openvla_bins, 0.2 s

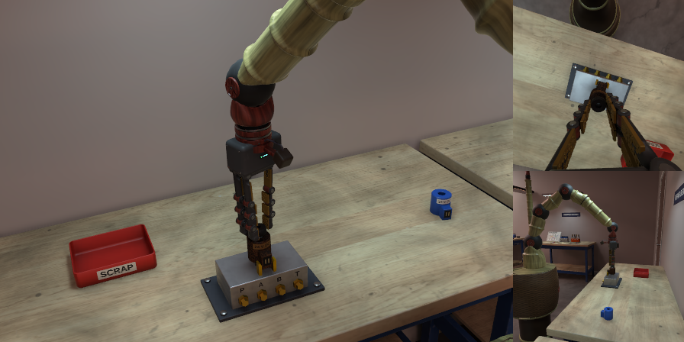R 3 98 1039, 5 88 46, -76 33 -56, 33. Camera 720, -5 -89 -46

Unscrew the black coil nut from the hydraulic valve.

128 128 127 128 128 128 84
